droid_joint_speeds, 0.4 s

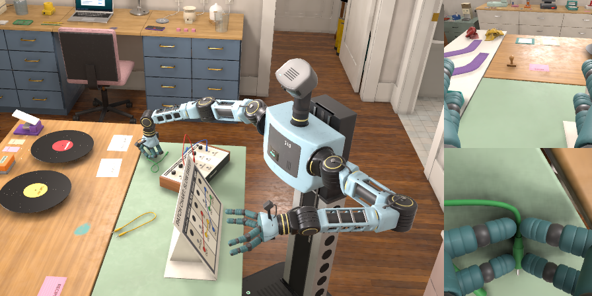R joints 48 68 -62 34 90 -72 32, 377 -686 -7, -2 -1 -100, 34 -94 1, 2, tips 19 -9 109, 19 9 109, -19 10 110, -19 -10 110. L joints 72 99 -65 119 -60 15 -114, 544 329 391, 88 -45 -15, -45 -89 0, 112, tips 19 66 131, 19 -66 131, -19 -66 131, -19 66 131. Torso joints 692. Base. Camera 1134 1234 1374, -43 -72 -54, -86 50 2

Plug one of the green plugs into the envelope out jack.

[0.01, -0.01, 0.00, -0.02, 0.00, 0.00, -0.01, 1.00, 0.000, 0.009, 0.000, 0.000, -0.008, -0.001, 0.000, 0.008, -0.002, 0.000, -0.008, -0.002, -0.01, 0.00, 0.01, 0.00, -0.01, 0.00, 0.01, 0.00, 0.000, 0.000, 0.000, 0.000, 0.000, 0.000, 0.000, 0.000, 0.000, 0.000, 0.000, 0.000, 0.000, 0.000, 0.000, 0.000]
